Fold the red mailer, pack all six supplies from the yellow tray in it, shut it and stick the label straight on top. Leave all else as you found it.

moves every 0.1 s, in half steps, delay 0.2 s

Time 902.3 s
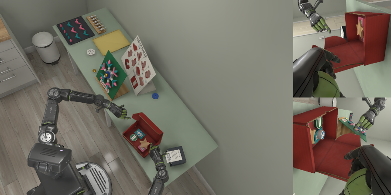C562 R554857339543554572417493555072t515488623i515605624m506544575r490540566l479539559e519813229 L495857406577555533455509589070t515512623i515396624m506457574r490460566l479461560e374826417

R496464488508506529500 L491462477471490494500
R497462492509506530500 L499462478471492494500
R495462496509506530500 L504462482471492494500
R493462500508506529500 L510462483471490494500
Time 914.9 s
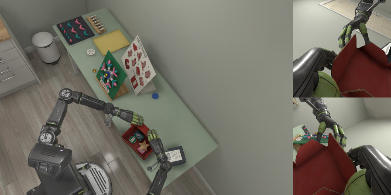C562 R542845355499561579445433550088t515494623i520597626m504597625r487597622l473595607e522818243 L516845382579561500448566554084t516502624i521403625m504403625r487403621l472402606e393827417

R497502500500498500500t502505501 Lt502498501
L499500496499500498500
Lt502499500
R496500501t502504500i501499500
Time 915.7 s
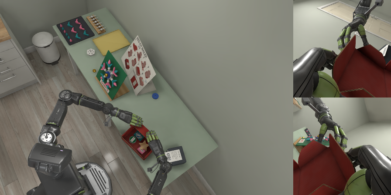C562 R541845354497560580443434548086t516496624i521598625m504597625r487597622l473596607e522818242 L514846381580561499450566556084t516503624i521403625m504403625r487403621l472402606e392830416

R489502495 L496500491502502499500
R487504492500496497500 L494502487503504500500t501498501
R487506492500492497500 L492504486504506502500
R486508490500490497500 L491506484506508501500
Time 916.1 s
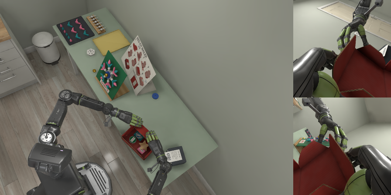C562 R540846354497560580442434548086t515496624i521597625m504597625r487597622l473596607e522818242 L514846381580561499451566557085t516503624i521403625m504403625r487403621l472402606e392830416

R483510490500488497500 L491508484504510499500
R483510490499488496500 L490508485504510499500t501497500
R483512490498486494500 L490508485506512501500
R485512489498486494500 L488510484506514501500
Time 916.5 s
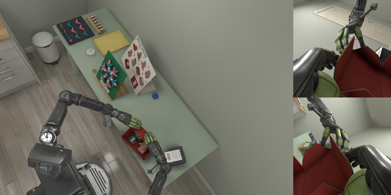C562 R538847351493560579437435544085t515497624i521597625m504597625r487597622l473596607e522819241 L512847378579562497453563562086t515505625i521403625m504403625r487403621l472402606e391833416

R485512489498486494500i501500501 L487510482506514501500
R483512490500488493500 L487510485506512501500t501496501
R483512490500488493500 L487508485506512501500t501496501
R485514489500490493500t501504501 L487510485507510500500t501495501
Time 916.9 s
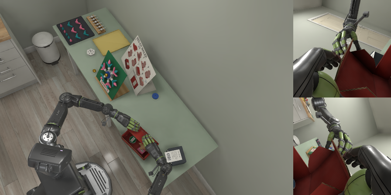C562 R535850349489562578431439538085t516497624i521597625m504597625r487597622l473596607e522819242 L510850375578563493458560569086t515505624i521403625m504403625r487403621l472402606e391839415

R486514490500490493500 L490510485507510500500i501500500
R486514490499490491500t500504501i500499500e500494507 L490512485508510501500
R487512492497490492500t500504500 L490512485507510503500
R488508494498492494500 L491510487506508501500t501495501
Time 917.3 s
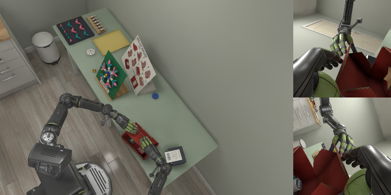C562 R532853346486562577425443533085t516497625i521597626m504597625r487597622l473596607e522819241 L507852372577564490463555575086t515505624i521403625m504403625r487403621l472402606e390841415

R490508497499494496500 L493508490504506502500t501494501
Rt499504501 L497502492503504500500i500501500
Rt499504501
hold
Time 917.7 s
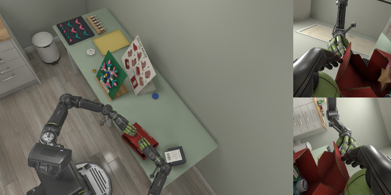C562 R530855344485564575420447529086t516496624i521597626m504597625r487597622l472596606e522818242 L505855370575565489466551579086t515504624i521402625m504403625r487403621l472402606e391841415

hold
R496502498502498496500t498504501i500500499m500501500r500501500 L497500495500502500500
R492506496505496494500t498503501i500502500m500502500r500503500l500503499 L494502492503504500500t501494501
R489510491510496490500r500502500 L493506490506504501500
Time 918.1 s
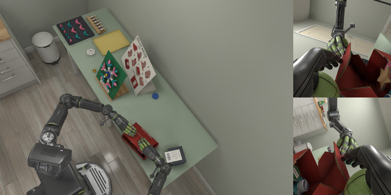C562 R530855344485564575420448529086t516496624i521597626m504597625r487597622l472596606e522818242 L505855370575566489467551580086t515504624i521403625m504403625r487403621l472402606e391841415

R489510488511494487500t498501500i501503500m500502500r500502500l500503498 L493508490506506501500t501494501i500501501
R489512488512496486500l500502499 L490510490507506500500
R487512489512498486500t500500501i501502500m500502500r500502500l500502499 L490512490507506500500t501494501i500502501
R489512488510500486500t500500501i500502500 L493512490507506500500i501503500
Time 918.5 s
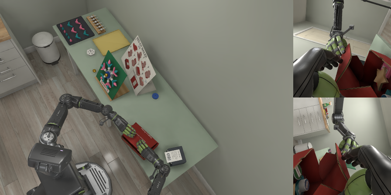C562 R529857342487561579415452523090t514495624i521600625m504599625r487600622l472599605e521820239 L504857369574566489469548582086t515503624i521402625m504403625r487403621l472402606e391841415

R494512487508504484500t500499500i500502500m500502500r500502500l500501499 L494512492507506503500i501502500m500499500
R496514491507506485500i499500500m500502500 L493512490508504501500t501495501i501502500
R496514491507506485500t499499500i500501500m500503500r500503500l500502499 L493514490508502501500t501498501i501500501m500497500r500497500l500498499
R496512491508504487500t499499500l500500501 L493514493510498503500t500499501
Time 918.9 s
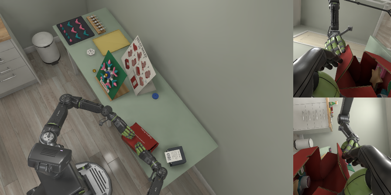C562 R527861340495556583411461522096t515492624i521604625m504601625r487602622l472601604e521822234 L502860367573568490472543586085t515502625i521402625m504403625r487403621l472402606e390842415

R495510489508506487500t499499500i500502500m500503500r500503500l500501500 L491510494511496505500t501502501i501498501m500496500r500496500l500497498
R495510489506506488500t499499500l500501499 L489504498511496505500t501503500i501498500l500498499
R493508490506506488500t500498500r500502500 L491498504507494507500t500507499i501496499m500496500r500496500l500497498
R494506492505510489500l500502499 L490484510504492509500t499506499i501497499l500498499
